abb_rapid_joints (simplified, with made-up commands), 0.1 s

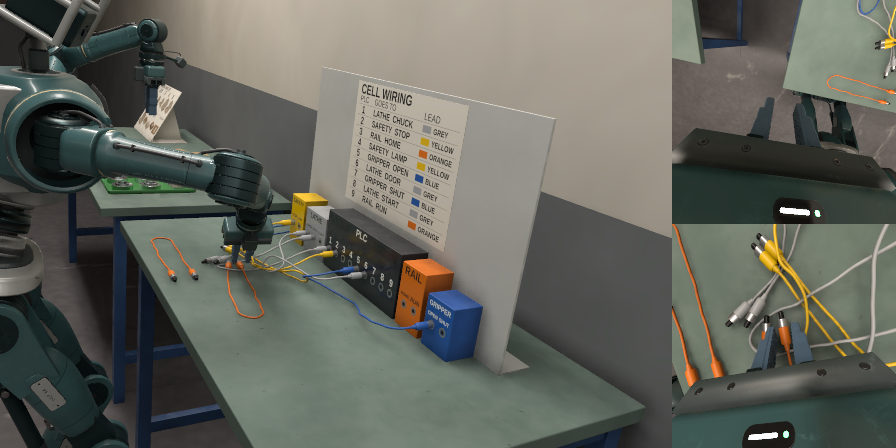R joints 87 40 -109 102 -84 42 -25, 456 -66 31, 7 49 -87, 99 -14 0, 21. L joints 150 76 -120 116 115 -110 40, 328 360 314, 0 0 -100, 0 -100 0, 28. Torso joints 410. Base. Camera -56 -1381 572, 48 83 -29, 88 -47 11
T_ROB_R: MoveAbsJ [87.1,39.6,-108.9,102.1,-84.1,42.5,-25.4], v10, fine, tool0;
T_ROB_R: g_MoveTo 21.3;
T_ROB_L: MoveAbsJ [150.4,76.2,-119.9,115.5,115.1,-110.3,40.1], v10, fine, tool0;
T_ROB_L: g_MoveTo 27.9;
Set_torso [410.1];
Set_base [0.0,0.0,0.0];

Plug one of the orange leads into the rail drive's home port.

T_ROB_R: MoveAbsJ [85.2,39.1,-109.4,100.7,-85.1,41.0,-26.2], v150, fine, tool0;
